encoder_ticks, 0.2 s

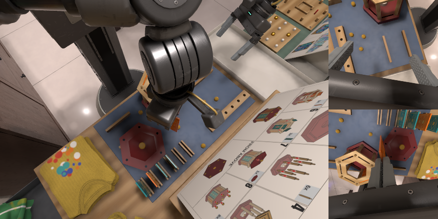R joints 125 4 -118 79 -72 39 142, 568 -85 314, 0 0 -100, 35 -94 0, 3. L joints 108 51 -107 102 -62 38 31, 493 251 230, -15 -54 -83, -88 45 -13, 110. Torso joints 726. Base. Camera 666 -186 703, -28 23 -93, 67 74 -1
3472,2092,700,2943,1223,2497,3659,3,3280,2626,836,3212,1343,2475,2403,110,726,0,0,2048

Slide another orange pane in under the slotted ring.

3483,2090,725,2999,1238,2487,3617,0,3280,2627,836,3213,1343,2474,2403,110,726,0,0,2048
